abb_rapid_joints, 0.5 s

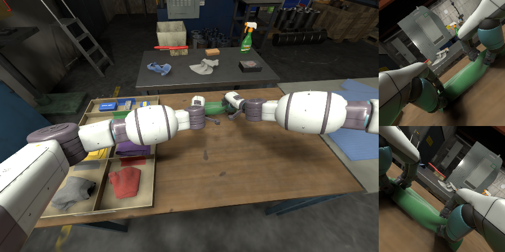R joints 102 60 -106 106 3 -38 88, 795 -284 832, 39 0 -92, 91 17 38, 7, tips 21 46 152, 29 74 155, 5 73 154. L joints 87 22 -88 99 2 -72 80, 779 -111 831, 40 0 -92, -90 17 -39, 9, tips 23 -51 153, 30 -82 154, 6 -78 155. Torso joints 456. Base. Head -6 50. Camera 204 -7 1409, 63 -6 -77, -10 -100 0
T_ROB_R: MoveAbsJ [101.6,60.1,-105.9,105.8,2.9,-38.4,88.1], vmax, fine, tool0;
T_ROB_R: g_MoveTo 7.2;
T_ROB_R: Set_thumb [20.7,45.8,152.1];
T_ROB_R: Set_index [29.2,74.2,154.5];
T_ROB_R: Set_middle [5.3,72.5,154.2];
T_ROB_L: MoveAbsJ [86.9,21.5,-88.1,99.2,2.5,-71.5,79.9], vmax, fine, tool0;
T_ROB_L: g_MoveTo 8.8;
T_ROB_L: Set_thumb [22.8,-50.6,153.0];
T_ROB_L: Set_index [29.6,-81.9,154.0];
T_ROB_L: Set_middle [5.7,-77.8,155.2];
Set_torso [456.5];
Set_base [0.0,0.0,0.0];
Set_head [-5.7,50.5];

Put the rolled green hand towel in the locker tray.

T_ROB_R: MoveAbsJ [106.6,59.0,-109.7,104.7,10.8,-37.6,84.5], vmax, fine, tool0;
T_ROB_R: g_MoveTo 0.3;
T_ROB_R: Set_thumb [24.5,70.5,142.2];
T_ROB_R: Set_index [28.9,56.2,147.4];
T_ROB_R: Set_middle [6.1,62.9,150.1];
T_ROB_L: MoveAbsJ [88.4,21.4,-87.1,98.3,8.1,-71.2,77.5], vmax, fine, tool0;
T_ROB_L: g_MoveTo 0.0;
T_ROB_L: Set_thumb [24.5,-78.1,141.1];
T_ROB_L: Set_index [29.5,-66.8,149.8];
T_ROB_L: Set_middle [6.4,-64.0,150.5];
Set_torso [455.0];
